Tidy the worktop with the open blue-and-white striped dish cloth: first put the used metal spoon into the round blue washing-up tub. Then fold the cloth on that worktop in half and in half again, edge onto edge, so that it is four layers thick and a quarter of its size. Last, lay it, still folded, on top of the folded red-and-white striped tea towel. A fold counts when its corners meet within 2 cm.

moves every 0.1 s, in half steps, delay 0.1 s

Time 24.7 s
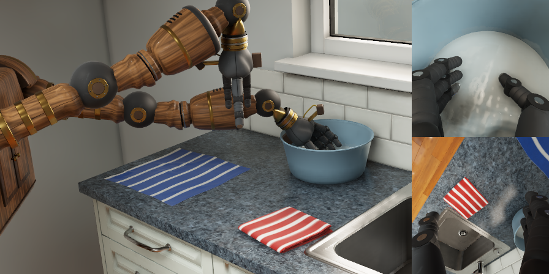C519 R507611602500600500503500600126t500425645i523574647m500574647r477574647e433582572 L570668665572570499479521404055t500537645i523464647m500464646r477464647e443624662

hold
R499494502e502500501 L498494499e500494500
R499484502e502490501 L498484499e500484500
R498472499e500476500 L500472500e500472500
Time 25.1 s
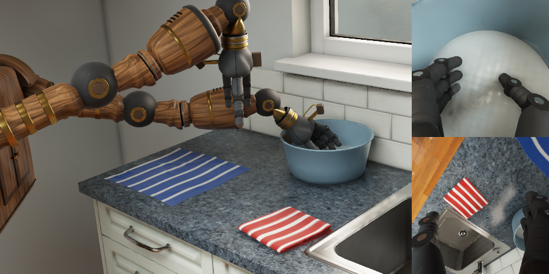C519 R507610603500600500503500600126t500425645i523574647m500574647r477574647e433582572 L570667665572570499479521404055t500537645i523464647m500464646r477464647e443624662

R498462499e497456498 L499462502e500468500
R498452499e494436498 L497450501e499464502
R497444501e494432498 L496444499e500460500
R499450502e496442499 L499450502e499458502
